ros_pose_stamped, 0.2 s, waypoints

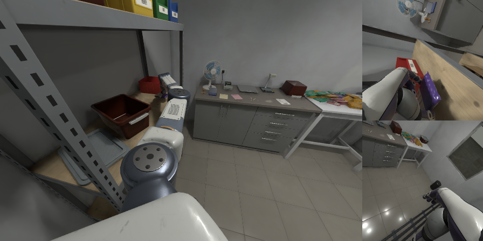R 449 39 371, 0 0 -100, 100 0 0, 96, tips 15 -12 123, 21 106 124, 4 106 125, -13 107 122, -28 104 102. L 251 990 56, -40 39 -83, -68 -74 -2, 43, tips 14 -6 124, 16 -84 126, 6 -44 66, -10 -40 58, -21 -40 53. Base. Camera 80 83 464, 28 76 -59, 94 -34 0
right_pose: {position: {x: 0.4490, y: 0.0391, z: 0.3711}, orientation: {x: 0.707, y: 0.707, z: 0.000, w: 0.000}}
right_gripper: {position: 0.0960}
right_thumb: {thumb_x: 0.0150, thumb_y: -0.0120, thumb_z: 0.1231}
right_index: {index_x: 0.0211, index_y: 0.1056, index_z: 0.1242}
right_middle: {middle_x: 0.0040, middle_y: 0.1063, middle_z: 0.1253}
right_ring: {ring_x: -0.0125, ring_y: 0.1067, ring_z: 0.1216}
right_little: {little_x: -0.0281, little_y: 0.1044, little_z: 0.1022}
left_pose: {position: {x: 0.2515, y: 0.9902, z: 0.0555}, orientation: {x: -0.892, y: 0.345, z: 0.269, w: 0.114}}
left_gripper: {position: 0.0429}
left_thumb: {thumb_x: 0.0144, thumb_y: -0.0062, thumb_z: 0.1244}
left_index: {index_x: 0.0157, index_y: -0.0844, index_z: 0.1257}
left_middle: {middle_x: 0.0062, middle_y: -0.0439, middle_z: 0.0659}
left_ring: {ring_x: -0.0098, ring_y: -0.0403, ring_z: 0.0585}
left_little: {little_x: -0.0214, little_y: -0.0401, little_z: 0.0529}
base: {forward: 0.0000, left: 0.0000, turn_left: 0.000}

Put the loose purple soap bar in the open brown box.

right_pose: {position: {x: 0.4495, y: 0.0382, z: 0.3711}, orientation: {x: 0.707, y: 0.707, z: 0.001, w: 0.000}}
left_pose: {position: {x: 0.2053, y: 0.9474, z: 0.0979}, orientation: {x: -0.930, y: 0.242, z: 0.264, w: 0.084}}
left_gripper: {position: 0.0292}
left_thumb: {thumb_x: 0.0153, thumb_y: -0.0271, thumb_z: 0.1236}
left_index: {index_x: 0.0170, index_y: -0.0639, index_z: 0.1237}
left_middle: {middle_x: 0.0063, middle_y: -0.0449, middle_z: 0.0628}
left_ring: {ring_x: -0.0098, ring_y: -0.0411, ring_z: 0.0571}
left_little: {little_x: -0.0212, little_y: -0.0407, little_z: 0.0521}
base: {forward: 0.0004, left: -0.0003, turn_left: 0.000}
